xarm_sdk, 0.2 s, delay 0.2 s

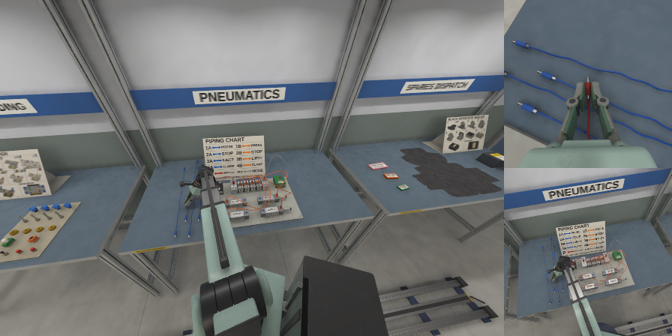R 523 -426 36, 43 48 -76, 74 -67 0, 10. Base. Camera -22 88 852, 20 -74 -65, -96 -27 0
arm.set_servo_cartesian([522.8, -426.3, 36.1, -179.9, -40.2, 47.6])
arm.set_gripper_position(92)
base.move(0.0, 0.0, 0.0)

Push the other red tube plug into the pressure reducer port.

arm.set_servo_cartesian([504.9, -450.7, 103.1, -180.3, -25.2, 64.8])
arm.set_gripper_position(0)
